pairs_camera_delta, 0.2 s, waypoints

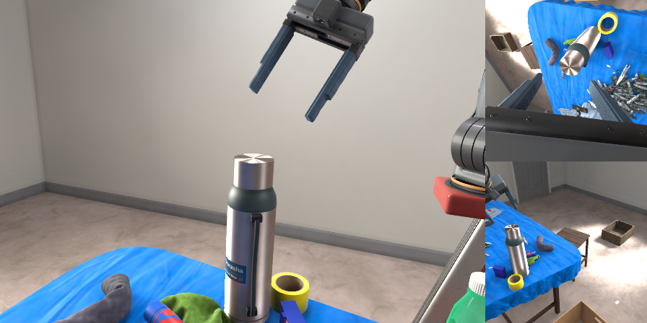R 66 -103 549, -53 85 1, 77 49 -40, 100. Camera 428, 4 -97 -24

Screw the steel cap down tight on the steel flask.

done
